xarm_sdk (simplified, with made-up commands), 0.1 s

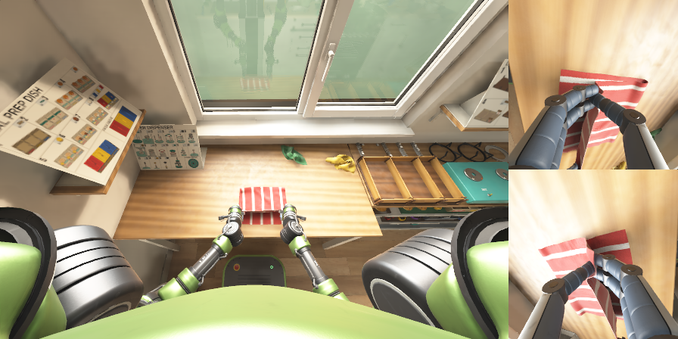R 391 -163 849, 35 3 -94, -92 22 -34, 0, tips 0 -4 146, 12 4 147, -12 4 147. L 386 80 849, 35 -7 -93, 93 13 34, 0, tips 0 3 144, 12 -1 146, -12 -3 146. Base. Head 0 58. Camera 100 0 1758, 53 0 -85, 0 -100 0
right.set_servo_cartesian([390.6, -162.8, 848.8, -160.2, 5.8, -101.4])
right.set_gripper_position(0)
right.move_thumb(0.0, -3.6, 145.6)
right.move_index(11.5, 4.2, 147.3)
right.move_middle(-11.5, 3.9, 146.8)
left.set_servo_cartesian([386.5, 79.8, 848.6, 160.0, 6.2, 95.7])
left.set_gripper_position(0)
left.move_thumb(0.0, 2.8, 143.8)
left.move_index(11.5, -1.4, 145.8)
left.move_middle(-11.5, -2.6, 146.5)
base.move(0.0, 0.0, 0.0)
head.move(-0.1, 58.0)

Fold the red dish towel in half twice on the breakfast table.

right.set_servo_cartesian([384.1, -162.9, 831.6, -159.3, 6.0, -101.4])
right.move_thumb(0.0, 26.4, 124.8)
right.move_index(11.5, -20.7, 132.2)
right.move_middle(-11.5, -20.6, 132.4)
left.set_servo_cartesian([380.0, 80.7, 832.4, 159.0, 6.3, 95.6])
left.move_thumb(0.0, -7.4, 138.9)
left.move_index(11.5, 7.1, 141.7)
left.move_middle(-11.5, 7.3, 141.6)
base.move(0.0, -0.1, 0.0)
